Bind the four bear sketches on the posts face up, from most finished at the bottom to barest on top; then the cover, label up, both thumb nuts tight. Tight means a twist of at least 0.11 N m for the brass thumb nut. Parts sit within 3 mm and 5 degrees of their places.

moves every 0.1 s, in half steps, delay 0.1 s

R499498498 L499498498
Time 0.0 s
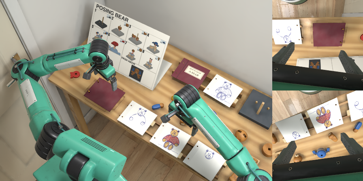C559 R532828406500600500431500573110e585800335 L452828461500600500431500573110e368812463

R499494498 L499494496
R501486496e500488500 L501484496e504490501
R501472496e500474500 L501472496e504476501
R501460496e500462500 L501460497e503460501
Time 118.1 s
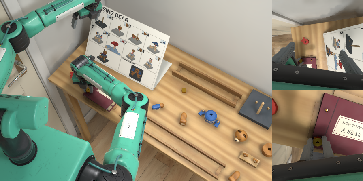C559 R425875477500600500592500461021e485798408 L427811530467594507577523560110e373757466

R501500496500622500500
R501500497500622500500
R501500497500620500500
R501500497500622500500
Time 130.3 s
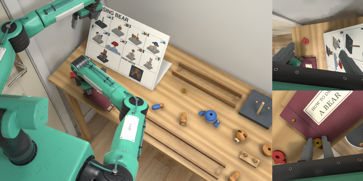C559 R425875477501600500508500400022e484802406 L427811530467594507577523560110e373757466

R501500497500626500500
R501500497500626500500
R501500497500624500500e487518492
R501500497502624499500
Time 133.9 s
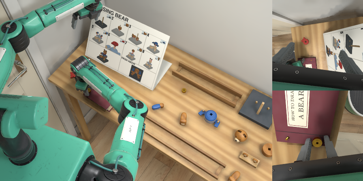C559 R425876477501600500486500401031e483803406 L427811530467594507577523560110e373757466

R501496497501376502500e503480514
R501498497501376502500
R502498499500376500500
R501498497500374500500
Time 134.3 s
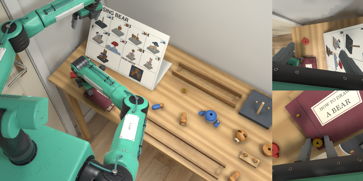C559 R425876477500600500569500427031e484799408 L427811530467594507577523560110e373757466

R501496497500374500500e500480511
R501496496500376500500
R499496496498384501500
R501498496498424501500
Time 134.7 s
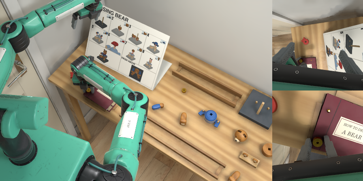C559 R425875477501600500600499507031e485796409 L427811530467594507577523560110e373757466

R501498497
hold
hold
R499498498502548499484
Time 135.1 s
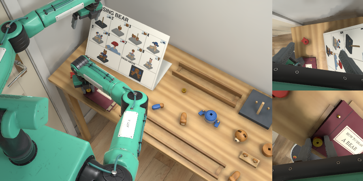C559 R425875477500600499598500519031e485795410 L427811530467594507577523560110e373757466

R499498498502594499500e494508496
R501500496500616500500
R503500497500618500500
R501500497502618499500
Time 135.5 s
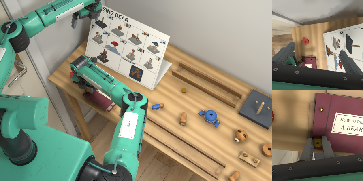C559 R425876477501600499585499448022e484798408 L427811530467594507577523560110e373757466

R501500497502618499500e493514492
R501500497500618500500
R501500497500618500500
R501500496502618499500
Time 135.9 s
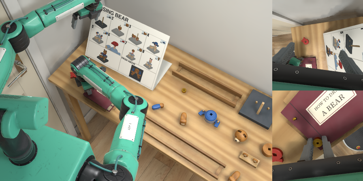C559 R425876477501600500517499402022e483801407 L427811530467594507577523560110e373757466

R501500497502618499500e491516493
R501500497500618500500
R501500497500618500500
R501500497502618499500
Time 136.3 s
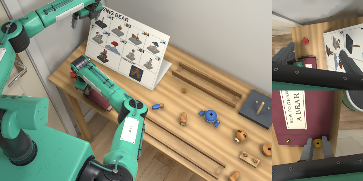C559 R425876477501600499438500422022e482805405 L427811530467594507577523560110e373757466

R501500497502618499500e488514491
R501500497502618499500
R501498497502618499500
R501498497502618499500
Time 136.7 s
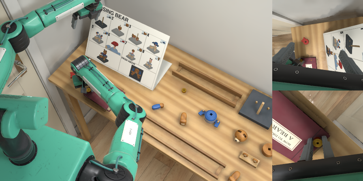C559 R425876477501600499400501495022e480809403 L427811530467594507577523560110e373757466

R501498497502614499500
R501498497500596500500e485510493
R501498497500576500500
R501498497502564499500
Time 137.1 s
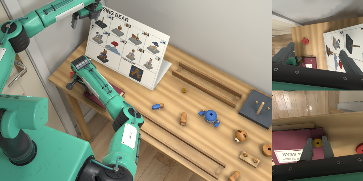C559 R425876477500600499420501561022e477812400 L427810530467594507577523560110e373757466

R501498497502562499500
R501498497500562500500
R503500497500562500500
R502500495500562500500e490506497
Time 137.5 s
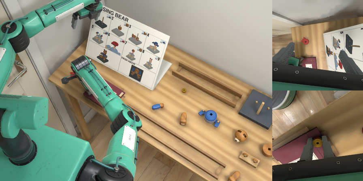C559 R425876477500600499454501589022e475815399 L427811530467594507577523560110e373757466

R502500495500562500500
R501500497500562500500
R501500496500558500500
R501500496502544499500
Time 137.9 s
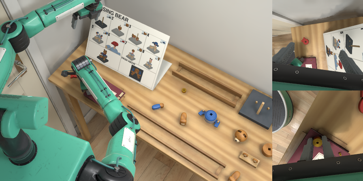C559 R425876477500600499496501600021e474817397 L427811530467594507577523560110e373757466

R501498496500530500500
R501498496500524500500
R501498496500522500500
R501498496500522500500
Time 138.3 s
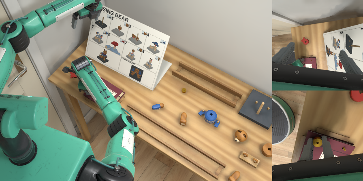C559 R425876477500600500514500599021e473818396 L427811530467594507577523560110e373757466

R501498496500522500500
R501498496500522500500
R501498497500500500500
hold
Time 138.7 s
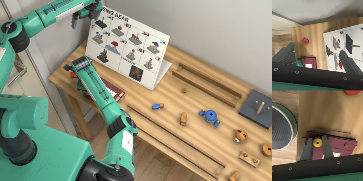C559 R425876477500600500526500597021e472819396 L427811530467594507577523560110e373757466

hold
hold
hold
R501498497500522500500
R501496497500544500500
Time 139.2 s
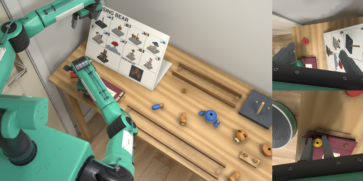C559 R425876477500600500528500596021e471819396 L427811530467594507577523560110e373757466

R501496496500538500500
hold
hold
hold
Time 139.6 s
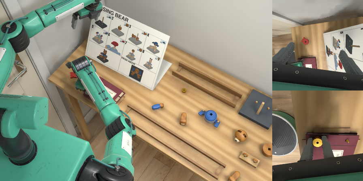C559 R425876477500600500543500590021e470820395 L427811530467594507577523560110e373757466

R501498496500502500517
hold
hold
hold
R499486498
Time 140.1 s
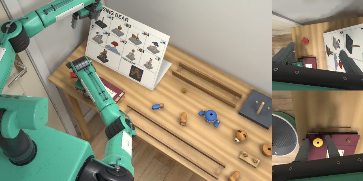C559 R425876477500600500544500590038e470820395 L427810530467594507577523560110e373757466

R499468498
R508446497500496500500
R524430496499490498500e530484513
R552430490499480496500e549484512
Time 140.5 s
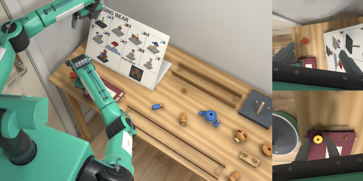C559 R426868477500600500542500591038e473818396 L427811530467594507577523560110e373757466

R583446483495468493500e570486505
R607464478492456495500
R621480476490450495500
R627486475489446498500
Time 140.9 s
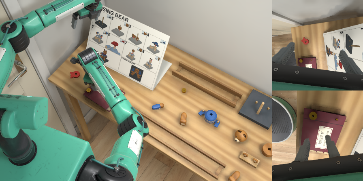C559 R444858473504600497518502598038e490817395 L427811530467594507577523560110e373757466

R627488475487446500500
R626484478486446503500e593474486
R623480481488446507500e590468485
R622476486491446512500e587466481
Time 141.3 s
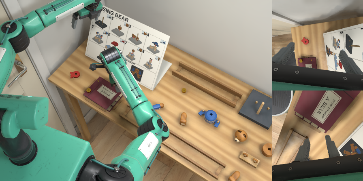C559 R470856469506599490479511597038e509813390 L427811530467594507577523560110e373757466

R623472488493448515500
R623468492496450518500
R619464500501452521500
R618462509506454521500
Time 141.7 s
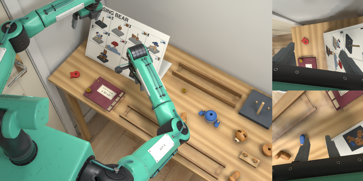C559 R495850467499599488444509582038e526806384 L427811530467594507577523560110e372757466

R618460515509456520500
R619464523515460518500
R621474529519466512500
R617504530518472502500
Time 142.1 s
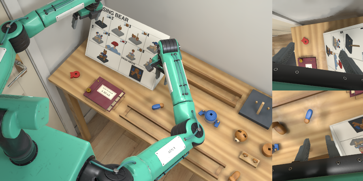C559 R520843471487599494422494562038e536798381 L427811530467594507577523560110e372757466

R606544528513480489500
R580570520506488481500
R548572510501496480500
R522560501501500485500
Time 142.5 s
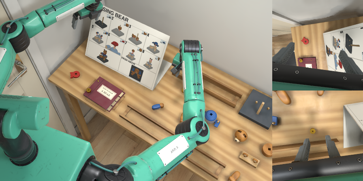C559 R541852476494600500414495551038e535797383 L427811530467594507577523560110e372757466

R506548498501500491500e484506510
R499530498501500496500
R497512499
hold
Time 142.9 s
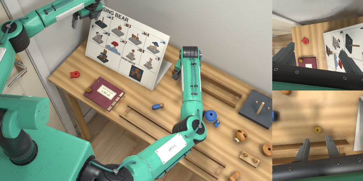C559 R542861476499600500414500551038e534798383 L427810530467594507577523560110e372757466

R497498497
hold
R498510494
R498532494
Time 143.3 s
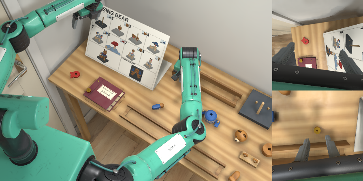C559 R542862476500600500414500551038e534799383 L427811530467594507577523560110e372757466

R496548495
R496552495502502499500
R497548497
R499540496
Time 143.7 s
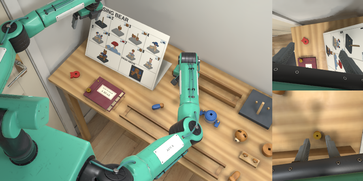C559 R542873476500600500415500552038e530802384 L427811530467594507577523560110e372757466

R497530499
R497526497
R497518497
R499508496
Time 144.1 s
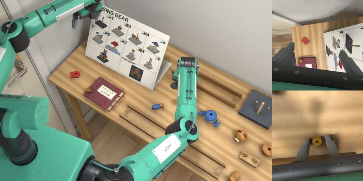C559 R542879476500600500415500552038e528804385 L427811530467594507577523560110e372757466

hold
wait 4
R497496499
hold
hold
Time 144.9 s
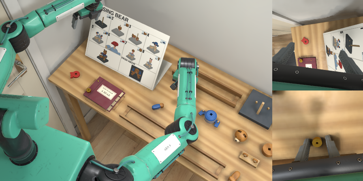C559 R542879476500600500415500552038e527804385 L427811530467594507577523560110e372757466

hold
R497496497500500500462
hold
hold
R499498496
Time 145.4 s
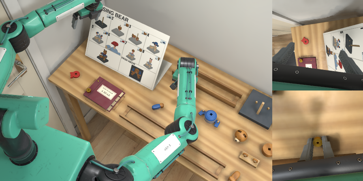C559 R541879476500600500415500552022e527804385 L427811530467594507577523560110e372757466

R499486496
R497466497
R494430500500496500500
R490396502501490502500
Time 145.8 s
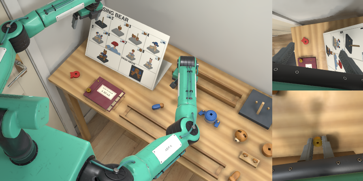C559 R541873476500600500414500551022e530803383 L427811530467594507577523560110e372757466

R482370504503478508500e532458501
R474360505504460511500e533448503
R460362508507440514500
R444374510510420516500
